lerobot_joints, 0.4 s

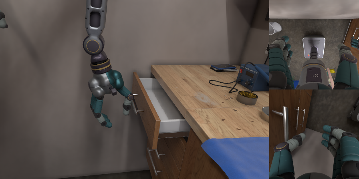R joints 34 59 -11 111 -124 21 -20, 438 -576 703, 0 -26 -97, -26 93 -25, 71, tips 0 -52 232, 37 48 235, 0 48 235, -37 48 235. L joints -48 40 -33 116 3 36 109, 552 -4 1092, 0 0 -100, 0 -100 0, 202, tips 0 120 232, 37 -117 234, 0 -117 234, -37 -117 234. Torso joints 228. Camera -309 -511 1191, 89 -18 -42, -17 -98 6
{"right_j1.pos": 33.8, "right_j2.pos": 59.1, "right_j3.pos": -11.5, "right_j4.pos": 110.7, "right_j5.pos": -124.4, "right_j6.pos": 20.9, "right_j7.pos": -20.1, "right_grip.pos": 35, "right_thumb_x.pos": 0.0, "right_thumb_y.pos": -51.7, "right_thumb_z.pos": 231.9, "right_index_x.pos": 36.8, "right_index_y.pos": 47.7, "right_index_z.pos": 234.5, "right_middle_x.pos": 0.0, "right_middle_y.pos": 47.9, "right_middle_z.pos": 234.7, "right_ring_x.pos": -36.8, "right_ring_y.pos": 47.5, "right_ring_z.pos": 234.7, "left_j1.pos": -48.4, "left_j2.pos": 39.8, "left_j3.pos": -32.7, "left_j4.pos": 116.3, "left_j5.pos": 2.6, "left_j6.pos": 36.0, "left_j7.pos": 108.6, "left_grip.pos": 100, "left_thumb_x.pos": 0.0, "left_thumb_y.pos": 119.6, "left_thumb_z.pos": 231.8, "left_index_x.pos": 36.8, "left_index_y.pos": -116.9, "left_index_z.pos": 234.5, "left_middle_x.pos": 0.0, "left_middle_y.pos": -116.9, "left_middle_z.pos": 234.5, "left_ring_x.pos": -36.8, "left_ring_y.pos": -116.9, "left_ring_z.pos": 234.5, "t1.pos": 227.8}

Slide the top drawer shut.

{"right_j1.pos": 34.2, "right_j2.pos": 59.4, "right_j3.pos": -19.6, "right_j4.pos": 102.5, "right_j5.pos": -118.8, "right_j6.pos": 10.0, "right_j7.pos": -28.1, "right_grip.pos": 36, "right_thumb_x.pos": 0.0, "right_thumb_y.pos": -52.6, "right_thumb_z.pos": 232.3, "right_index_x.pos": 36.9, "right_index_y.pos": 48.0, "right_index_z.pos": 235.3, "right_middle_x.pos": 0.0, "right_middle_y.pos": 47.4, "right_middle_z.pos": 234.7, "right_ring_x.pos": -36.9, "right_ring_y.pos": 48.1, "right_ring_z.pos": 234.9, "left_j1.pos": -48.4, "left_j2.pos": 39.8, "left_j3.pos": -32.7, "left_j4.pos": 116.3, "left_j5.pos": 2.6, "left_j6.pos": 36.0, "left_j7.pos": 108.6, "left_grip.pos": 100, "left_thumb_x.pos": 0.0, "left_thumb_y.pos": 119.6, "left_thumb_z.pos": 231.8, "left_index_x.pos": 36.8, "left_index_y.pos": -116.9, "left_index_z.pos": 234.5, "left_middle_x.pos": 0.0, "left_middle_y.pos": -116.9, "left_middle_z.pos": 234.5, "left_ring_x.pos": -36.8, "left_ring_y.pos": -116.9, "left_ring_z.pos": 234.5, "t1.pos": 227.8}
